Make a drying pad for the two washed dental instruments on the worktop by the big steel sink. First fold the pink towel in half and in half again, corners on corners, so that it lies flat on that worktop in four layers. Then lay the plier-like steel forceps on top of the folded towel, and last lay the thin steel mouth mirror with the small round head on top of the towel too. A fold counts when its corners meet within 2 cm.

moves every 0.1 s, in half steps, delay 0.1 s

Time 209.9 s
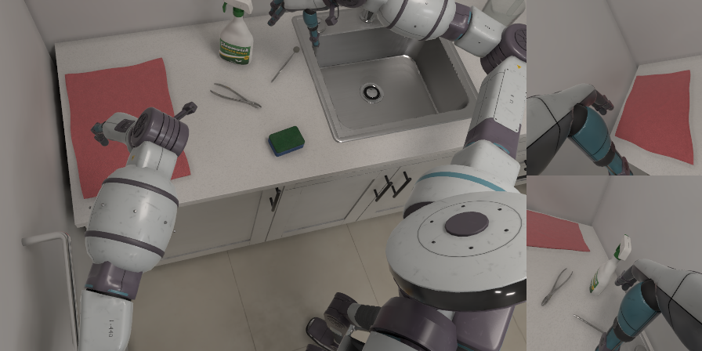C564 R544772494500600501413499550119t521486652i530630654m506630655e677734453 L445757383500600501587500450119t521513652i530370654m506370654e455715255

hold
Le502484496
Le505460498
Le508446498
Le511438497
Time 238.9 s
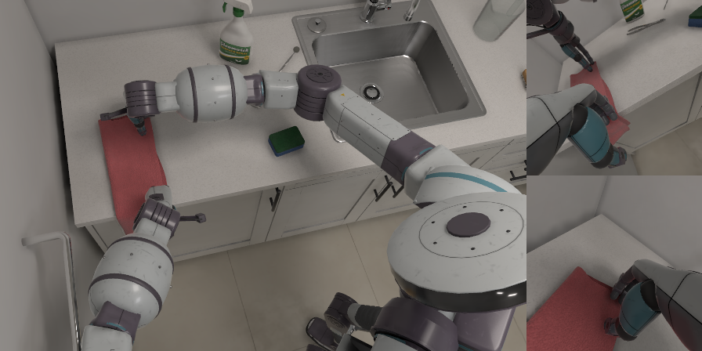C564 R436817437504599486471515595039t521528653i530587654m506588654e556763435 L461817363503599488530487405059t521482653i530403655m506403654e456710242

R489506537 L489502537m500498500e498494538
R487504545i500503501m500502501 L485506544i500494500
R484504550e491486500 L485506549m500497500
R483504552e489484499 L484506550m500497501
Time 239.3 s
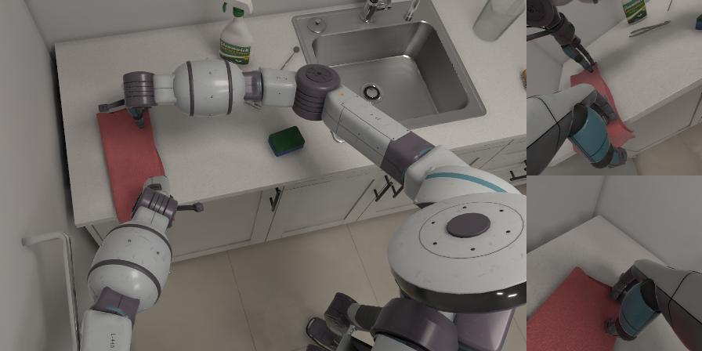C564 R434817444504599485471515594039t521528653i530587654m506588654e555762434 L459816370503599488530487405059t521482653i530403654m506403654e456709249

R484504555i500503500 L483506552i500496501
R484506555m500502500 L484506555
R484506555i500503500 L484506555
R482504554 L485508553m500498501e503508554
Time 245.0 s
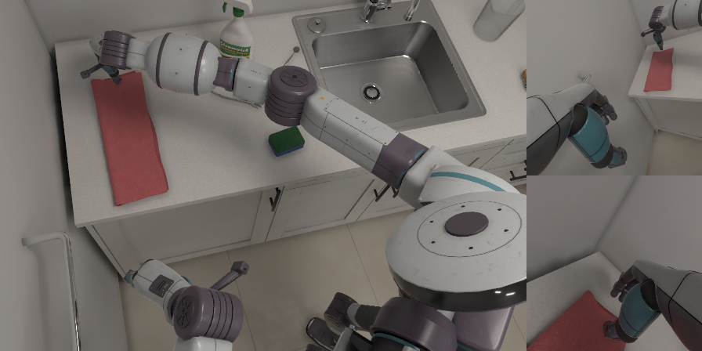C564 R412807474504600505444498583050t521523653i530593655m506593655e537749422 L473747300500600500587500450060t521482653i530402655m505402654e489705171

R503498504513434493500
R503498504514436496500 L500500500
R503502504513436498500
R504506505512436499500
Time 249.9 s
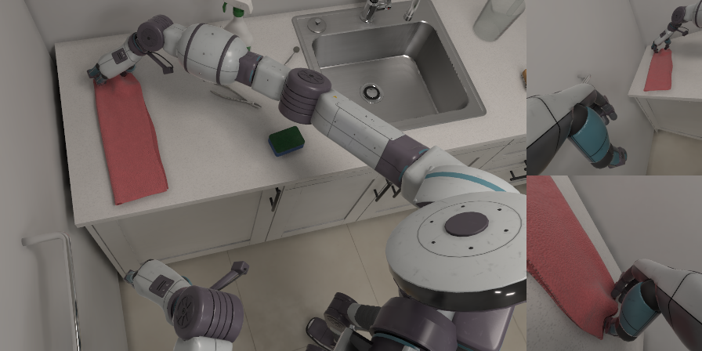C564 R411817477473591531414492449042t521528652i529593654m506590654e548760429 L473747300500600500587500450060t521482653i530402655m505402654e489705171

R500460500t500496501m500503501
R502468501t500493500i500504500m500506500e503480511
R500480500t500490500i500507500m500509500
Rt500489500i500510500m500510500
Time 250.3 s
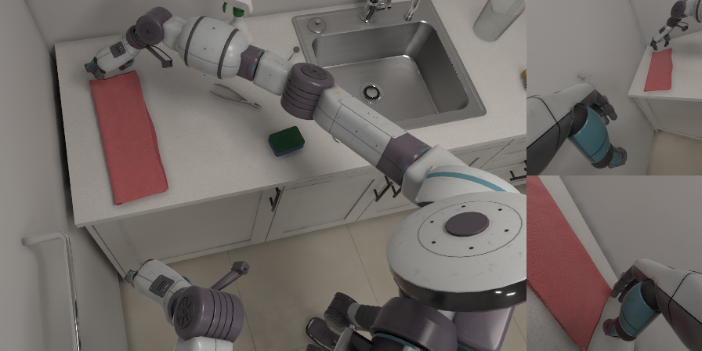C564 R411810477473591531414492450048t521524653i529593655m506593655e549756431 L473747300500600500587500450060t521482653i530402655m505402654e489705171

Rm500508500
hold
hold
R498500499498508499500t500506500i500497500m500496500
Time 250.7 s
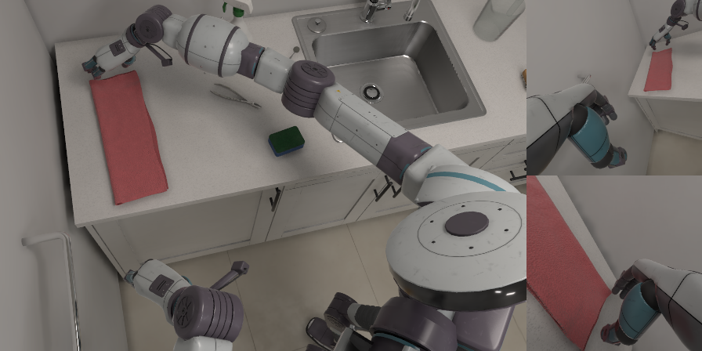C564 R411809477473591531414492449069t521514653i529603655m506603654e549756432 L473747300500600500587500450060t521482653i530402655m505402654e489705171

R496500498495520497500t500507500i500494500m500493500
R496498498491534495500t500507500i500491500m500495500
R496498495490546493500t500504500i500495500m500495500
R494498494489556494500t500503500i500496500m500496500
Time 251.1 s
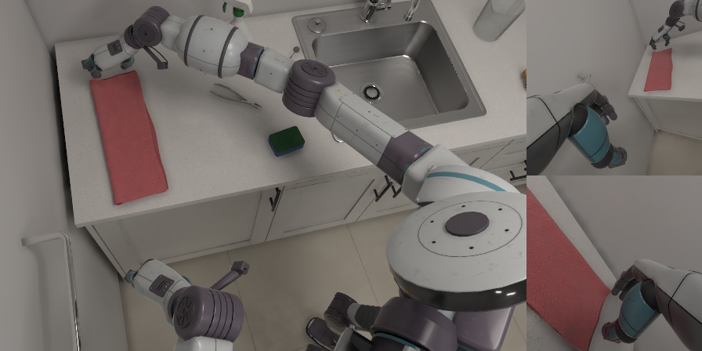C564 R411809477479593531408492463058t521519653i529597655m506598654e550755432 L473747300500600500587500450060t521482653i530402655m505402654e489705171

R493496496488560496500t500505499i500496499m500497499
R495498497486562497500t500499500i500498500m500499500
R495498497485562499500t500501500i500498500m500499500e476480485
R495498497487562500500t500499500i500501500
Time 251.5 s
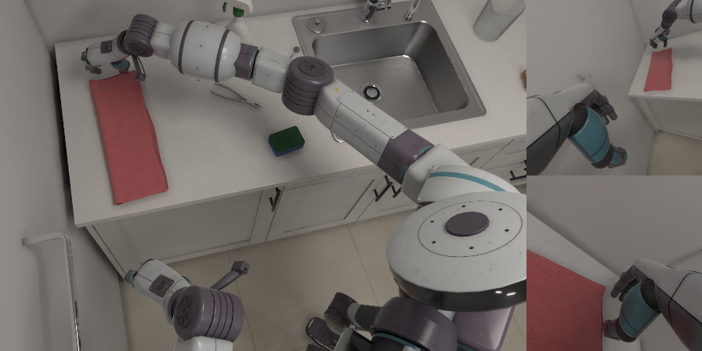C564 R411808476496596527400494506049t521523653i529592654m506594654e548752431 L473747300500600500587500450060t521482653i530402655m505402654e489705171

R496496500486562501500
R497498496485564503500
R496498498486564504500
R497498496488562505500
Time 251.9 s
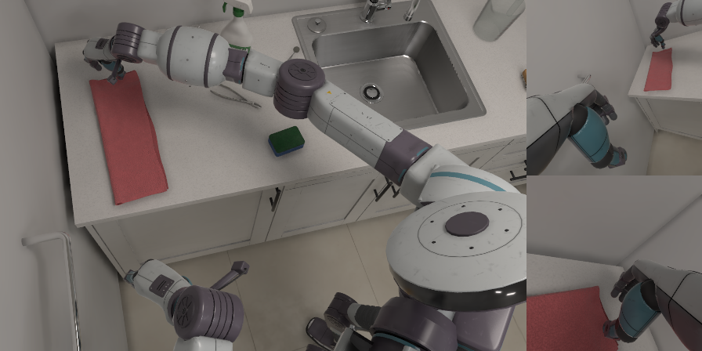C564 R410808475505599513418497557050t521523653i529593654m506593654e539748424 L473747300500600500587500450060t521482653i530402655m505402654e489705171

R499498497489562508500
R499498497491560509500
R499500497492554507500
R500500496494540506500
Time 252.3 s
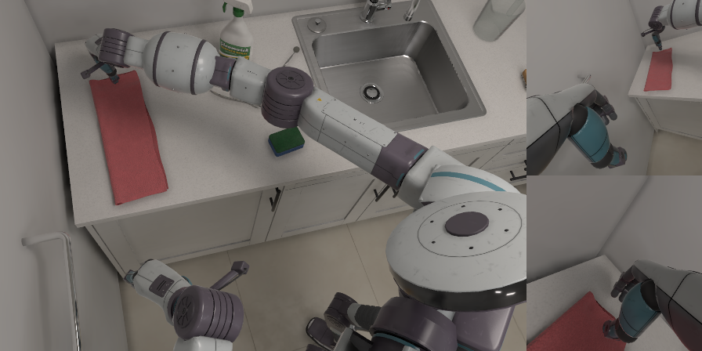C564 R410807474503600502451499587050t521522653i529593654m506593654e531746414 L473747300500600500587500450060t521482653i530402655m505402654e489705171

R502500496497526505500
R502500501499514502500
hold
R499500497
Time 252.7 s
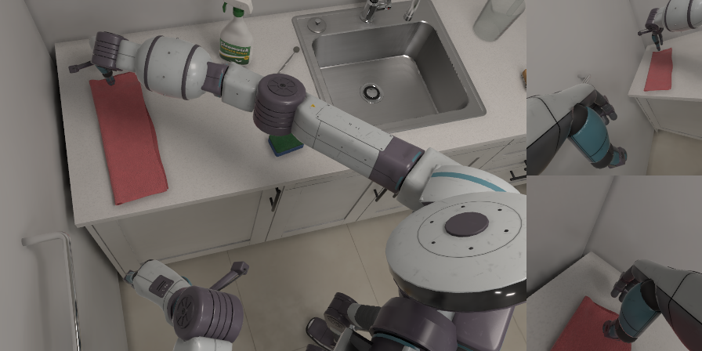C564 R410808474500600500466500594050t521522653i529593654m506593654e529745412 L473747300500600500587500450060t521482653i530402655m505402654e489705171

hold
R500502500
R502510501500498500500
R504520497
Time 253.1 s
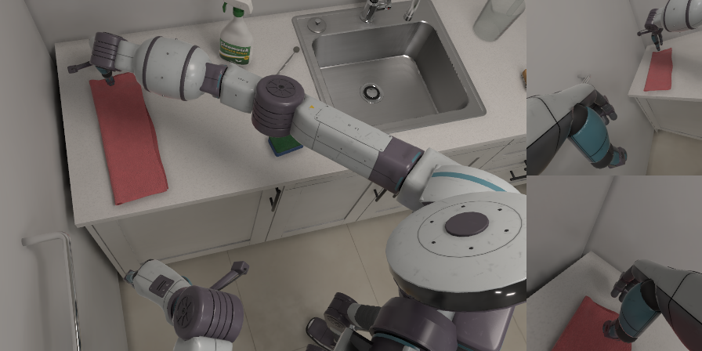C564 R410808473500600500466500594050t521522653i529593654m506593654e528745411 L473747300500600500587500450060t521482653i530402655m505402654e489705171

R505532498500498500500
R504538497500498500500
R504538497500498500500e502512501
R501530498e499506497
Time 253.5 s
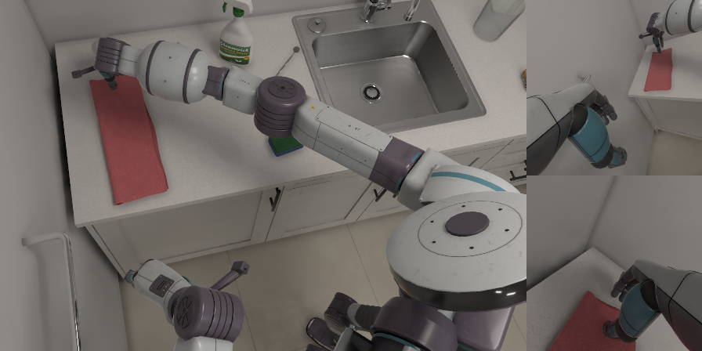C564 R411814473500600500465500594050t521522653i529593654m506593654e530749412 L473747300500600500587500450060t521482653i530402655m505402654e489705171

R500516500e497504496
R501512498
hold
hold
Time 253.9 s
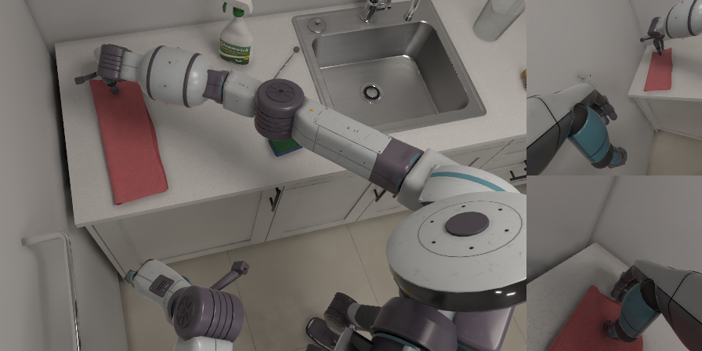C564 R411818473500600500465500593050t521523653i529593654m506593654e530750412 L473747300500600500587500450060t521482653i530402655m505402654e489705171

hold
R499508502
R499512502t500500501
hold
R500510500
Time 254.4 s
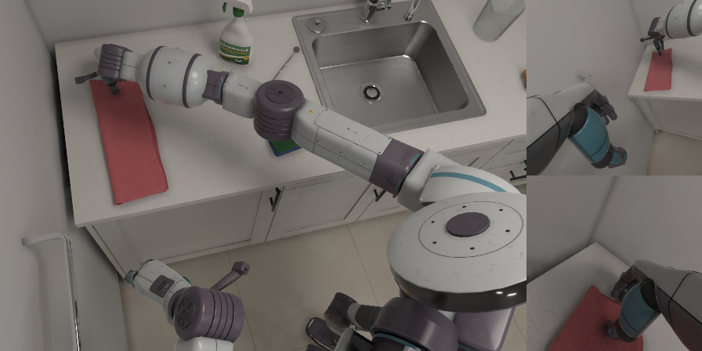C564 R411818473500600499464500593050t521523653i529593654m506593654e529750411 L473747300500600500587500450060t521482653i530402655m505402654e489705171

hold
Rt500498500
Rt500501500i500499500m500499500
Rt500505500i500495500m500496500
